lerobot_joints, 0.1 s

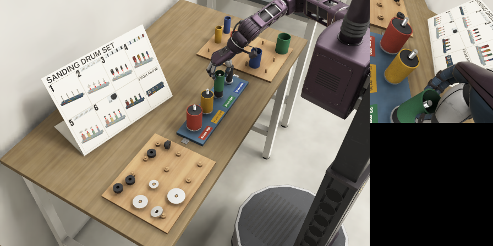R joints 80 30 -93 116 55 -56 39, 436 52 118, 1 0 -100, 57 82 0, 30, tips 13 17 104, 20 59 105, 5 60 105, -9 36 47, -19 35 43. Torso joints 729. Base. Camera -213 974 1107, 44 -50 -74, -75 -66 0
{"j1.pos": 79.5, "j2.pos": 30.0, "j3.pos": -93.3, "j4.pos": 116.4, "j5.pos": 54.8, "j6.pos": -56.1, "j7.pos": 39.5, "grip.pos": 38, "thumb_x.pos": 12.7, "thumb_y.pos": 16.8, "thumb_z.pos": 104.4, "index_x.pos": 20.2, "index_y.pos": 59.5, "index_z.pos": 105.3, "middle_x.pos": 5.0, "middle_y.pos": 60.1, "middle_z.pos": 104.7, "ring_x.pos": -8.7, "ring_y.pos": 36.3, "ring_z.pos": 47.2, "little_x.pos": -18.7, "little_y.pos": 35.4, "little_z.pos": 42.7, "t1.pos": 729.3, "forward.pos": 0.0, "left.pos": 0.0, "turn_left.pos": 0.0}

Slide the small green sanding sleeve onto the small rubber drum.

{"j1.pos": 76.6, "j2.pos": 29.8, "j3.pos": -94.4, "j4.pos": 115.2, "j5.pos": 51.5, "j6.pos": -54.7, "j7.pos": 39.5, "grip.pos": 19, "thumb_x.pos": 13.7, "thumb_y.pos": 27.8, "thumb_z.pos": 102.4, "index_x.pos": 19.2, "index_y.pos": 53.5, "index_z.pos": 104.3, "middle_x.pos": 5.0, "middle_y.pos": 56.1, "middle_z.pos": 103.7, "ring_x.pos": -8.9, "ring_y.pos": 36.5, "ring_z.pos": 47.2, "little_x.pos": -18.4, "little_y.pos": 35.4, "little_z.pos": 42.6, "t1.pos": 729.2, "forward.pos": 0.0, "left.pos": 0.1, "turn_left.pos": 0.0}
